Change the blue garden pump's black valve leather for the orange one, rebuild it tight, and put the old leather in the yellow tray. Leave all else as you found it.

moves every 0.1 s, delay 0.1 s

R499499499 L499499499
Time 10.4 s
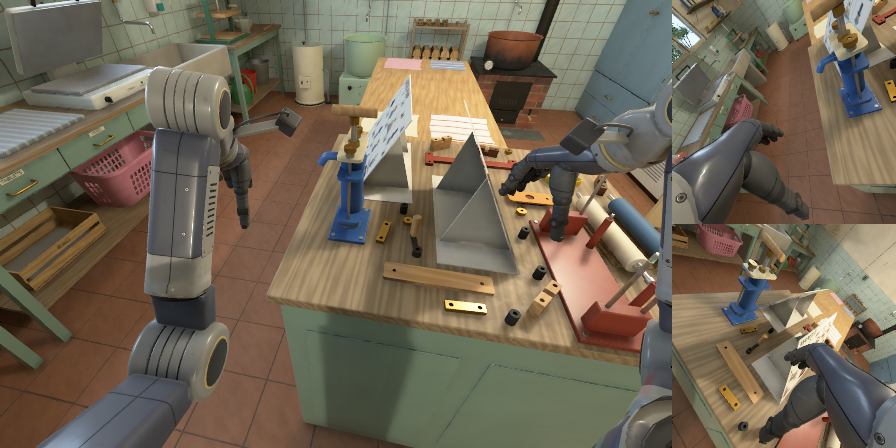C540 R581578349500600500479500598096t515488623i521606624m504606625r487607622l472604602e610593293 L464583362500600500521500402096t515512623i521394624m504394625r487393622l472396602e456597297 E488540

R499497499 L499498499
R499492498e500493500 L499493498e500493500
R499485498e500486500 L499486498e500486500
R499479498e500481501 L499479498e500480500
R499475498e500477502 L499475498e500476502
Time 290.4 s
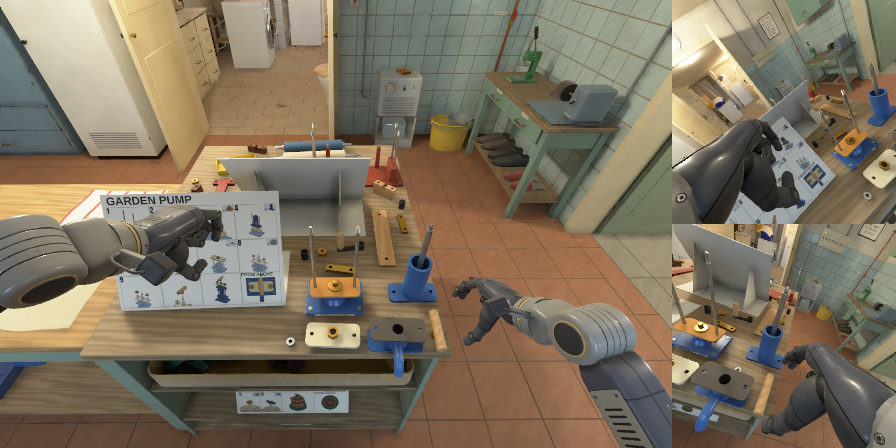C542 R568641333468594509510494599085t515497625i524596625m507596625r490540566l478539560e606620232 L453599336518595525475529408020t517477606i517428608m506457574r490460566l479461560e378552246 E500543

Rt500499500i500502500m500501500r500500501
R500500499t500496500i499505500m499504500r500498512l501499504
Rt500493499i498507499m498507500r499508538l501500525
Rt500492499i497507499m498508500r497541554l497523546
Rm498506500r498565542l492558540
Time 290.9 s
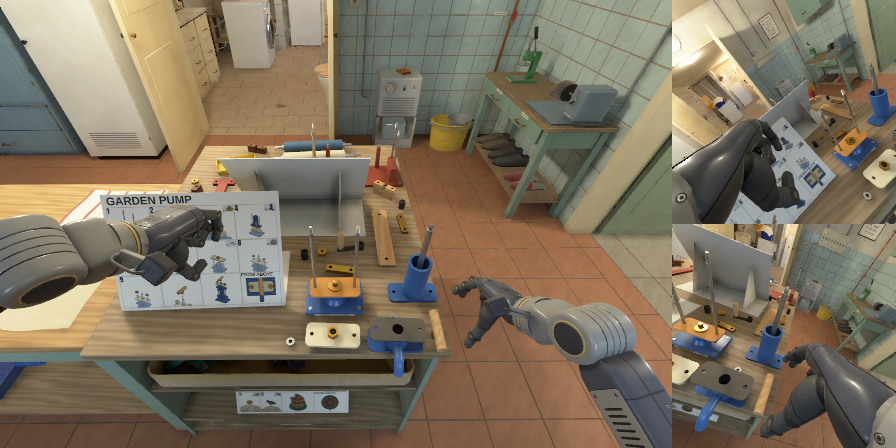C542 R568641333468594509510494599095t515492624i522603625m505601626r489540591l480536575e606620232 L453599336518595525475529408020t517477606i517428608m506457574r490460566l479461560e378552246 E500543

Rr499551520l492563518
Rr500527501l496540499
Rr500512498l500515495
Rl501505498
R501499500l500505498
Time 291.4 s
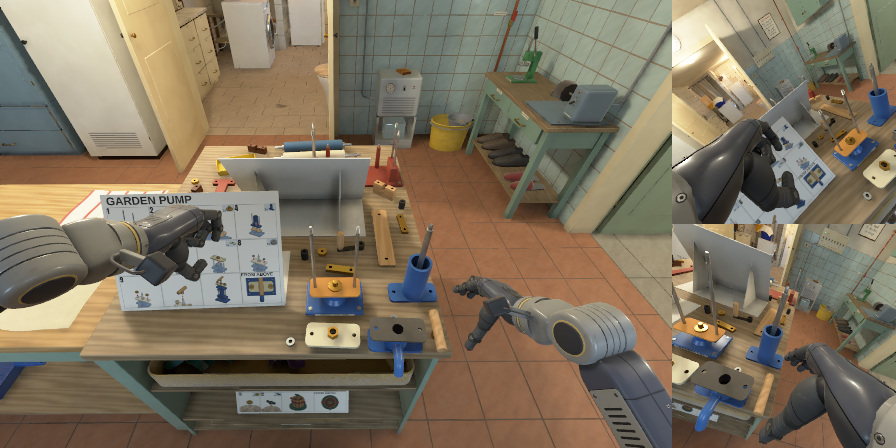C542 R568641333468594509510494599096t515488623i521606624m504606626r488603623l472601604e606620232 L453599336518595525475529408020t517477606i517428608m506457574r490460566l479461560e378552246 E500543

R502499502
R504498506501501501500
R506497510501501502500e497504508
R508497513501501503500e495506511
R509496516501501505500e494506513
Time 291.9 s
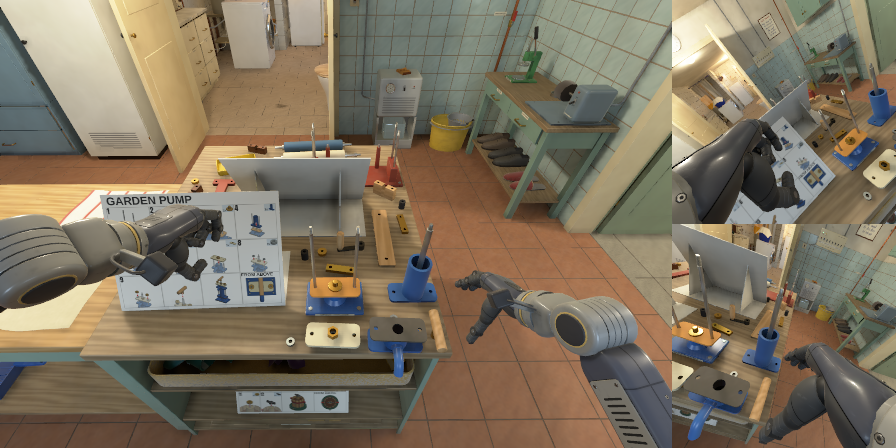C542 R570640337467594510511493599096t515488623i521606624m504606626r487606622l472604602e606620234 L453599336518595525475529408020t517477606i517428608m506457574r490460566l479461560e378552246 E500543

R511495519502501506500e494507515
R511494520502501507500e492508517
R511494521502502508500e490508518
R511494522502502510500e488508518
R510495521503501512500e486509519
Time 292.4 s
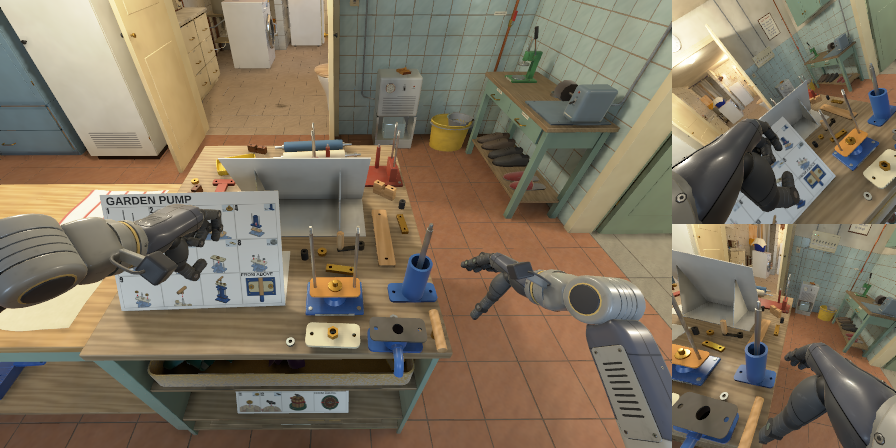C542 R575637348455588513514492599096t515488623i521606624m504606626r487606622l472604602e602624242 L453599336518595526475529408020t517477606i517428608m506457574r490460566l479461560e378552246 E500543

R509497520503501513500e484509518
R508499519503502515500e483509518
R507500517503502517500e481509517
R505503515503502518500e480509516
R504505513504502518500e480508515
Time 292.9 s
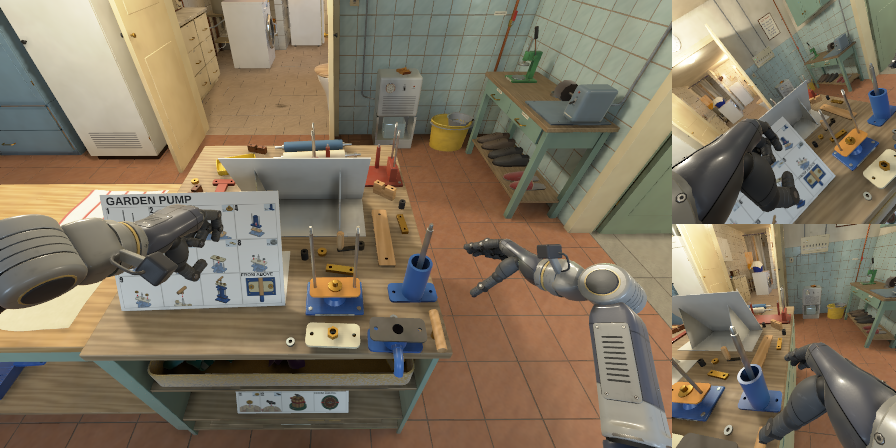C542 R579636360432571518518493598096t515488623i521606624m504606626r487606622l472604602e594628252 L453599336518595525475529408020t517477606i517428608m506457574r490460566l479461560e378552246 E500543

R502508511504502518500e479507513
R501511508503502518500e479506511
R500513505503503518500e480506509
R499514503503503518500e481506507
R498515502503503517500e482505506
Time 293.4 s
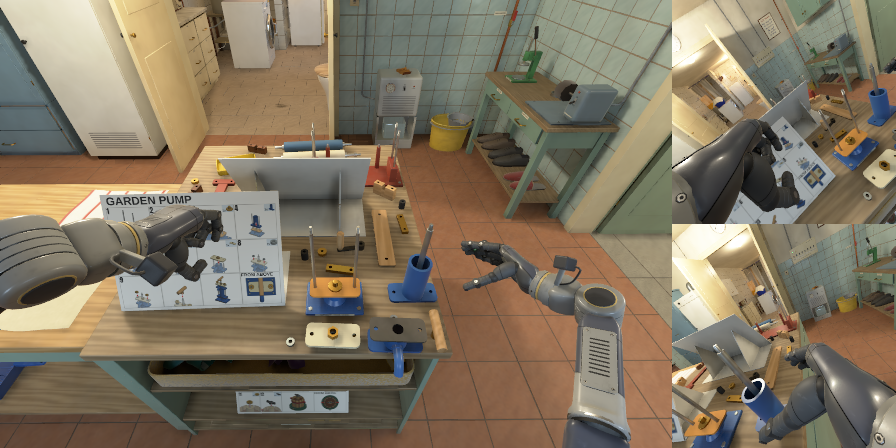C542 R579640365413543525525494597096t515488623i521606624m504606626r487606622l472604602e583632259 L453599336518595525475529408020t517477606i517428608m506457574r490460566l479461560e378552246 E500543

R497516500502503515500e483504505
R497516499502504513500e485503503
R498515498502504512500e487502502
R498513497501503510500e490502501
R498511497501502508500e492502501
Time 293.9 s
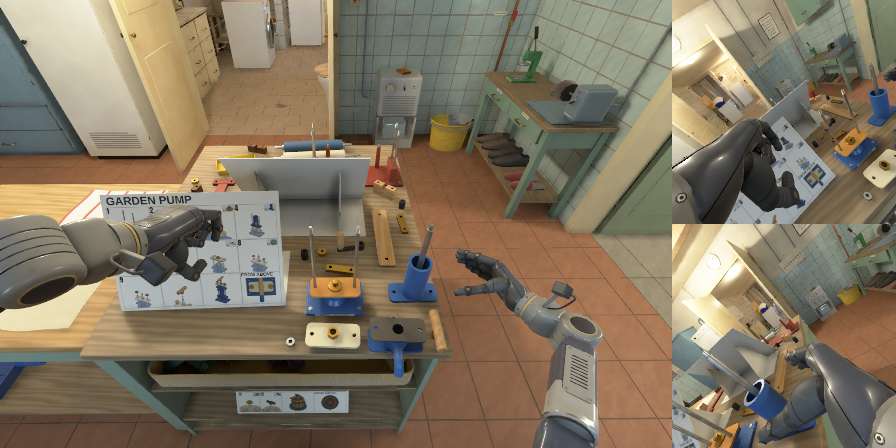C542 R577648365407518531532498595096t515488623i521606624m504606626r487606622l472604602e574634261 L453599336518595525475529408020t517477606i517428608m506457574r490460566l479461560e378552246 E500543

R498508497501502506500e494501501
R499505497500502504500e496500500
R500502498
hold
hold
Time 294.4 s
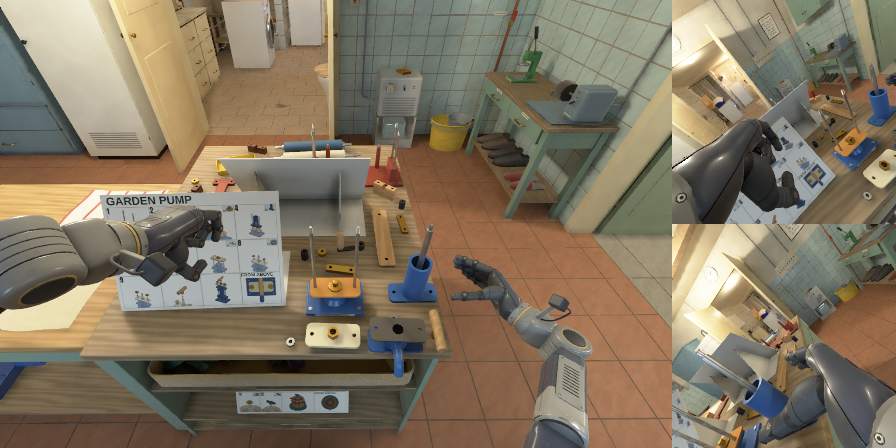C542 R577651365407510534534500594096t515488623i521606624m504606626r487606622l472604602e571635261 L453599336518595525475529408020t517477606i517428608m506457574r490460566l479461560e378552246 E500543

hold
hold
R499499499
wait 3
R491501503t500509501i500495501m500496499r500496500l500497502
R481503506
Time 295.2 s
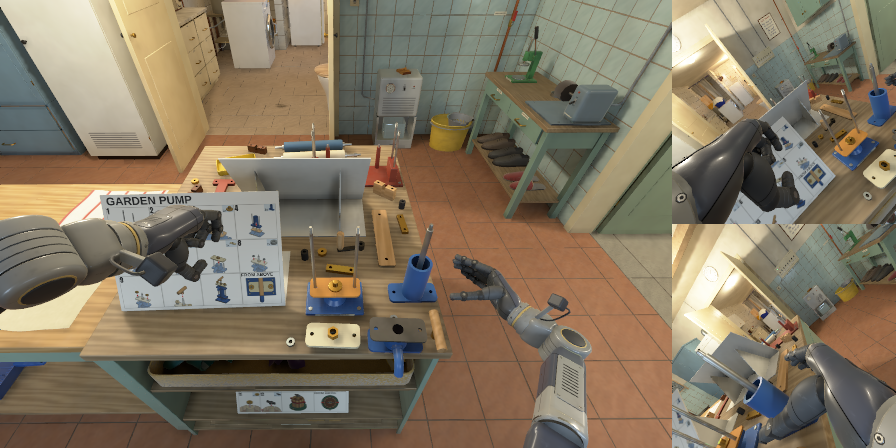C542 R576651365407510534535500594096t515488623i521606624m504606626r487606622l472604602e571635261 L453599336518595525475529408020t517477606i517428608m506457574r490460566l479461560e378552246 E500543

R476503508500499500500i500494501m500495500r500496500
R475503509t500502500i500497500m500499500r500495500l501497502
R474502509t500506501i500496501m500497501r500495500l501496502
R474502507t500500501i500498500m500496500
R478501506t500499500l500498501
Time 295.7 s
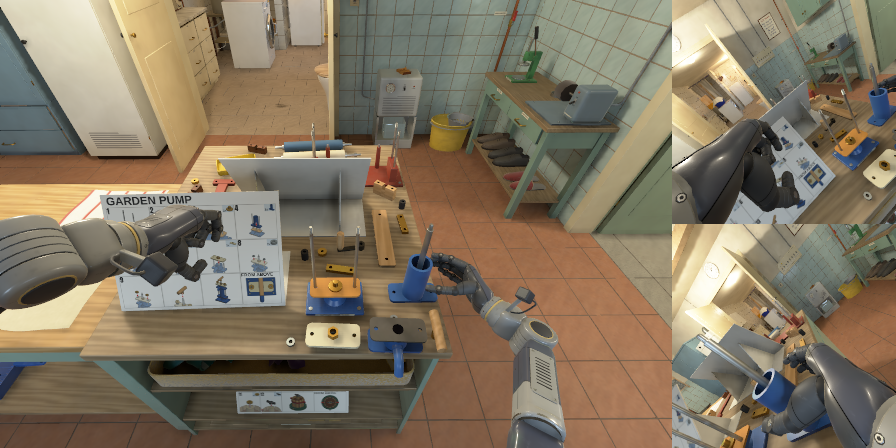C542 R564653369406510533533500594087t515498624i521598625m504601625r488599622l472600605e568636260 L453599336518595525475529408020t517477606i517428608m506457574r490460566l479461560e378552246 E500543

R483501504
R491500502
R497500500
hold
Rt500505500i500496500m500495500r500497500l500498501
Ri500495500r500496500l500497501
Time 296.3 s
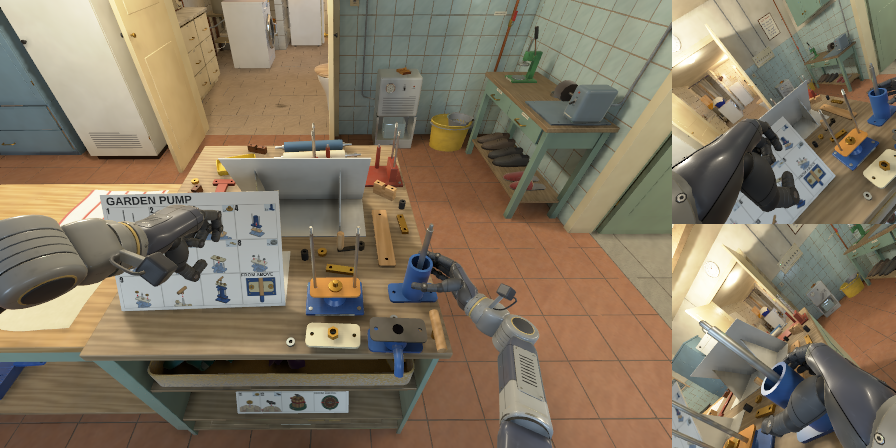C542 R556654372406510533534500594086t515497624i521597625m504597625r488597622l472598606e566636260 L453599336518595525475529408020t517477606i517428608m506457574r490460566l479461560e378552246 E500543

Rt500505500m500495500
Rt500505500i501496500m500495500r500496500l500497501
Rt500505500i501495500m500495500r500496500l500494502
Rt500505500i500495500m500495500r500496500l500489502
Rt500505500i500495500m500495500r500496500
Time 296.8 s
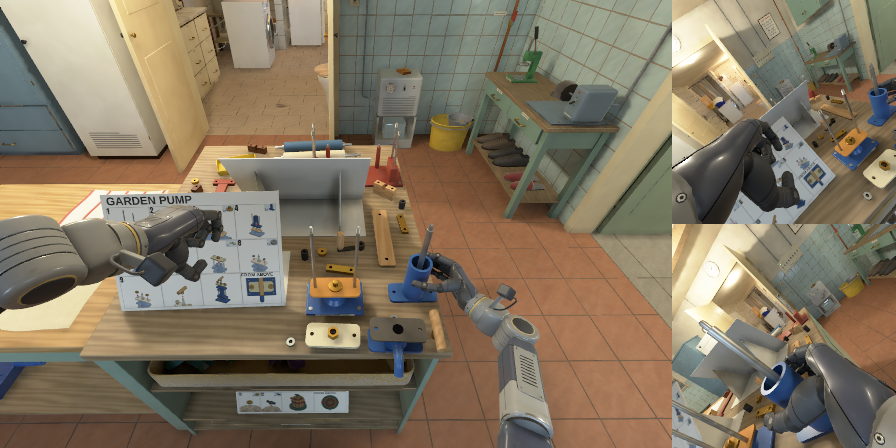C542 R556654372406510533534500594070t515504624i521590625m504589625r488592622l472593608e566636260 L453599336518595525475529408020t517477606i517428608m506457574r490460566l479461560e378552246 E500543

Rt500505500i499500500m500500501r500496500l500493500
Rt500505500m500501500r500496500l500495500
Rt500504500i500501500m500501500r500495500l500494500
Rt500504500r500501500l500499500
Rt500504500r500501500
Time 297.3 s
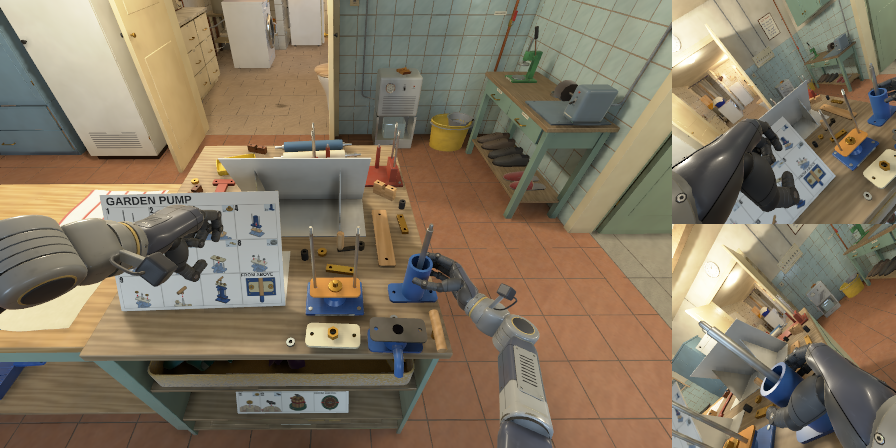C543 R556654372406510533534500594061t515512624i521588625m504589625r488587622l472581609e566636260 L453599336518595525475529408020t517477606i517428608m506457574r490460566l479461560e378552245 E500543

Rt500504500
Rt500504500
Rt500503500
Rt500503500
Rt500503500
Rt500498500
Rt501515497i500491500m500495499r500498500l500503500
Rt503533490i499480499m500490499r500496500
Rt504546482i499473497m500485498r500493499
Rt504544482
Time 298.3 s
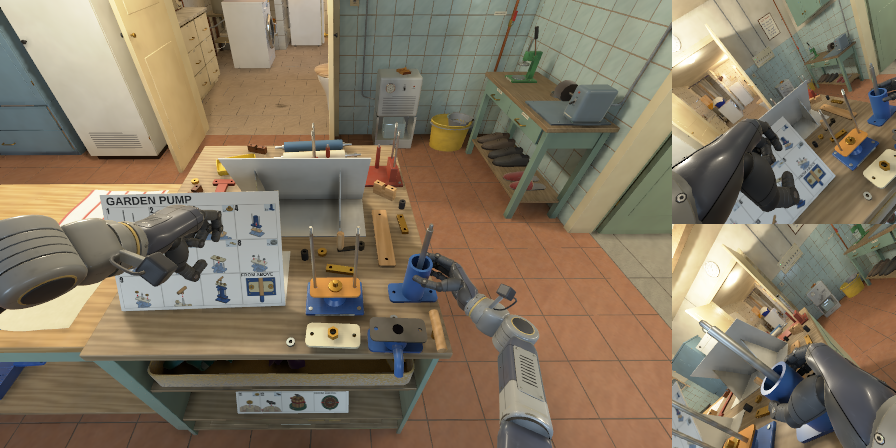C542 R556654372406510533534500594052t516520624i521587625m504588625r488588622l472584609e566636260 L453599336518595525475529408020t517477606i517428608m506457574r490460566l479461560e378552246 E500543

Rt505545481i500472495m501484497r500492500l500496501
hold
hold
Ri499472496
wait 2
R500487499
R500473500
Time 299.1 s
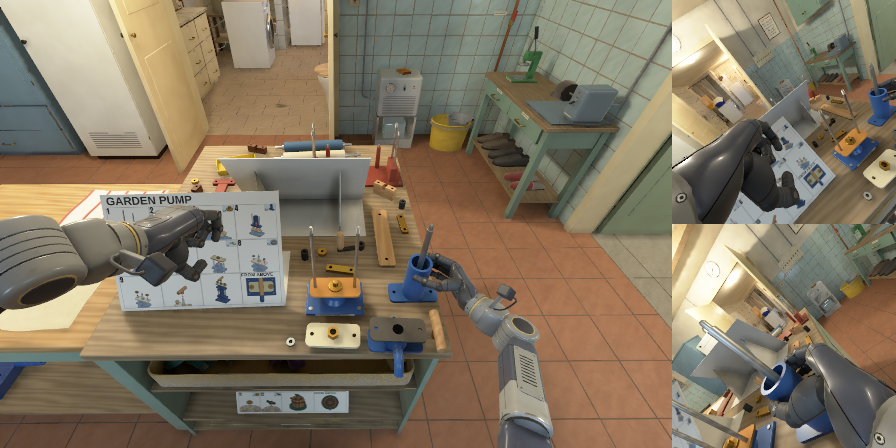C542 R556654372406511533533500594051t516520624i521586625m504587625r487587622l472582609e566636260 L453599336518595525475529408020t517477606i517428608m506457574r490460566l479461560e378552246 E500543

R500455501
R501443500
R497442497
R494444496
R491446495
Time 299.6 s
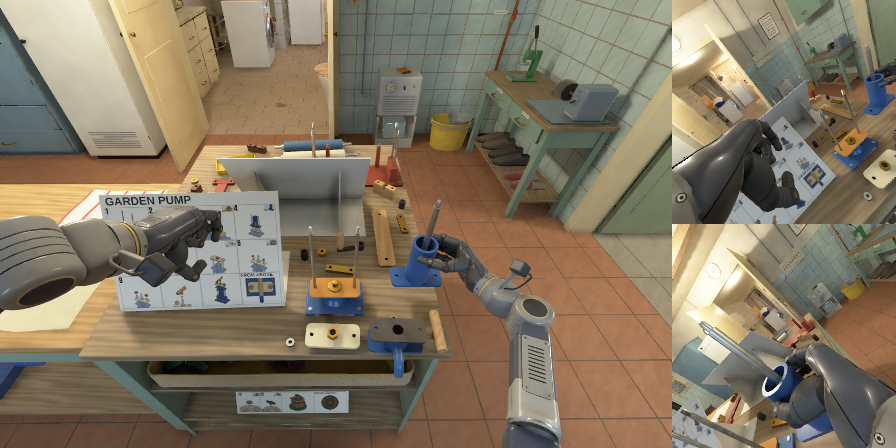C543 R555634371406511533534501594051t513520624i520586625m504587625r487587622l472583609e565636257 L453599335518595525475529408020t517477606i517428608m506457574r490460566l479461560e378552245 E500543

R490446495
R490446496
R490447496
R490447495t509546480m500485498l501499500
R490448494
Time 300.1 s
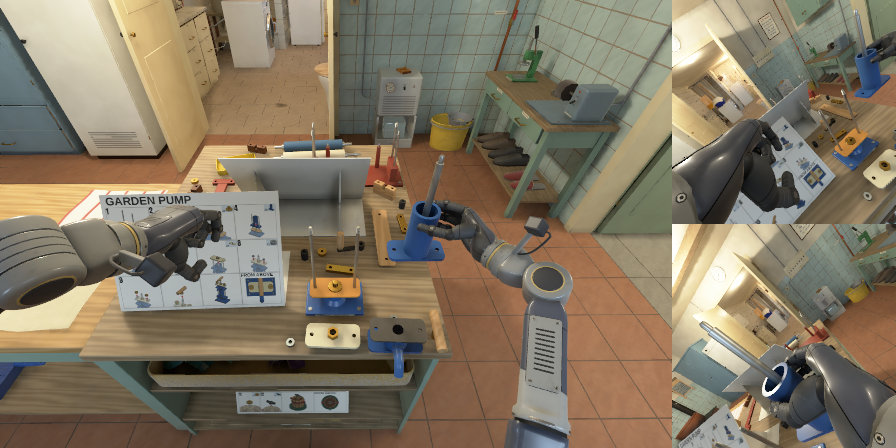C543 R550607370406511533534501594051t513520624i520586625m504587625r487587622l472583610e566636260 L453599336518595525475529408020t517477606i517428608m506457574r490460566l479461560e378552245 E500543

R492452494
R493459495
R496468496
R498476497e508495510
R500486498
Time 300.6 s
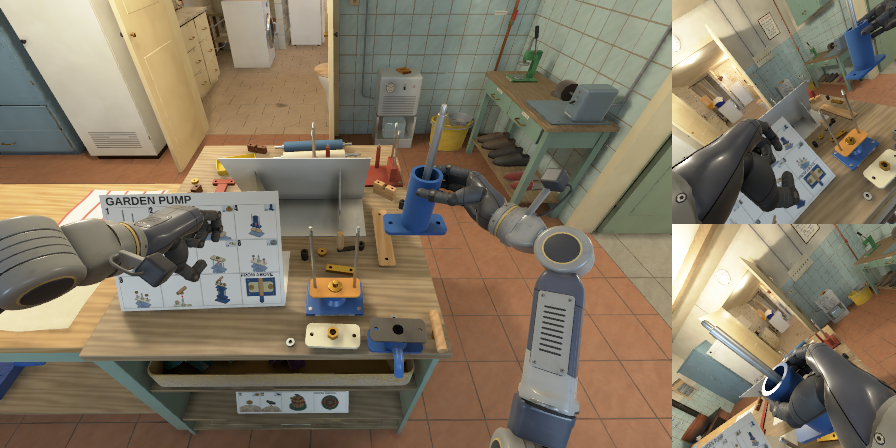C543 R546587368406511533533501594051t514520624i519586625m503587625r487587622l472583609e569632269 L453599336518595525475529408020t517477606i517428608m506457574r490460566l479461560e378552245 E500543

Rl499499500
hold
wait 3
R500496497
R500496496
hold
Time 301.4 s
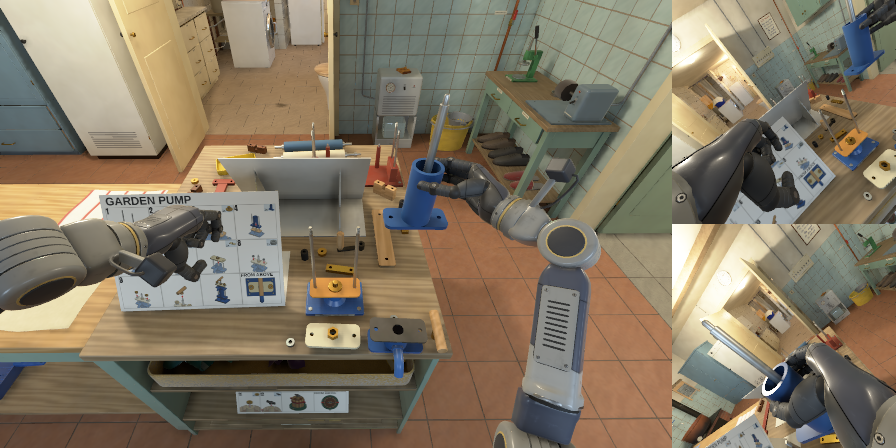C543 R546583368406510533534501594051t514520624i519586625m502587625r487587622l471582609e571632270 L453599335518595525475529408020t517477606i517428608m506457574r490460566l479461560e378552245 E500543

hold
hold
R486497497
R471498497501500499500
R456498495
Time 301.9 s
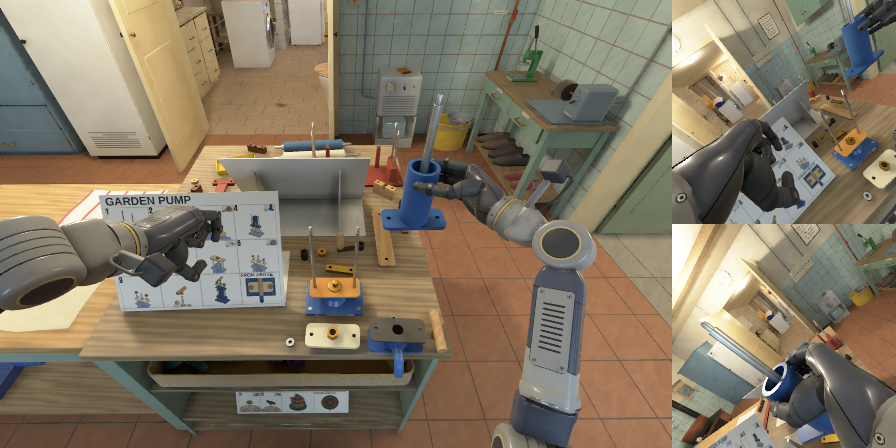C543 R542583368406511533534501594051t513520624i519586625m502587625r487587622l471583609e570632269 L453599335518595525475529408020t517477606i517428608m506457574r490460566l479461560e378552245 E500543

R450497495
R447495494501501500500
R449493495501501499500
R454495496
R460498497501501500500
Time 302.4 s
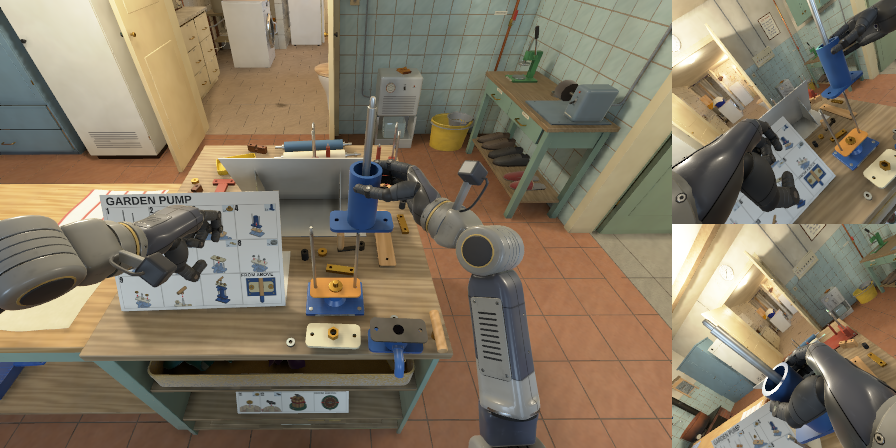C543 R515583366407512534534500594051t514520624i519586625m502587625r487587622l471582609e564633268 L453599336518595525475529408020t517477606i517428608m506457574r490460566l479461560e379552245 E500543

R472501498
R485502498
R496501498t509545480m502485498r501493499l501499500
R501498498
hold
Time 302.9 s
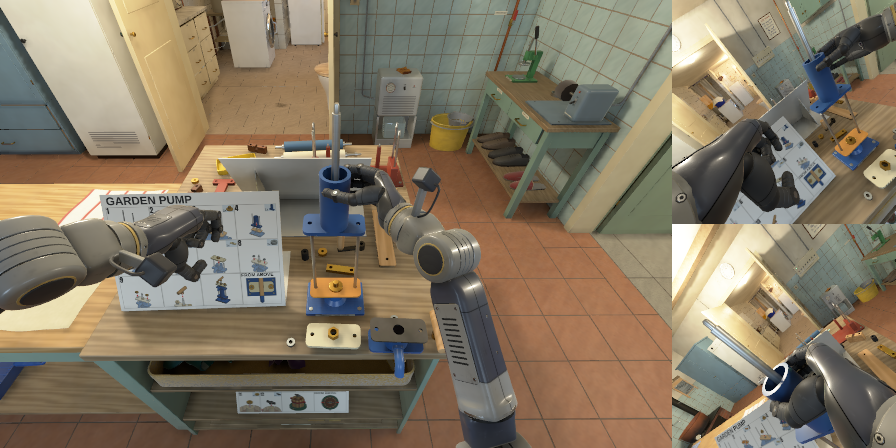C543 R504585366407512535535500594051t514520624i519586625m503587625r487587622l472582609e560634268 L453599335518595525475529408020t517477606i517428608m506457574r490460566l479461560e379552245 E500543

hold
R501496498
hold
hold
R502495498r501493499l499500500
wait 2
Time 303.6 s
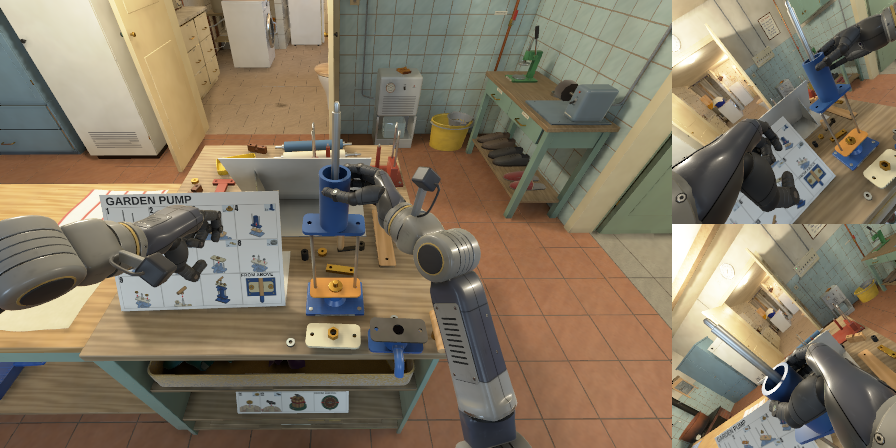C543 R504585366407512535535500594051t515520624i519586625m503587625r487586622l472582609e560633268 L453599335518595525475529408020t517477606i517428608m506457574r490460566l479461560e379552245 E500543

hold
R501497497501499500500
hold
R501497497501499500500
hold
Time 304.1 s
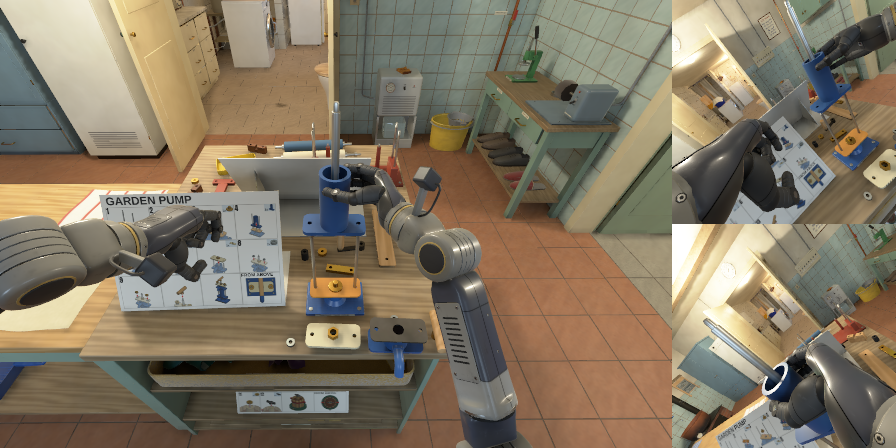C543 R504585366407512534534499594051t515520624i519586625m503587625r487586621l471582609e560633268 L453599335518595525475529408020t517477606i517428608m506457574r490460566l479461560e378552245 E500543

R502496498501500500500
hold
hold
Rr501492500l499500500
hold
R501497497502501499500t507545480i502472496l502500500
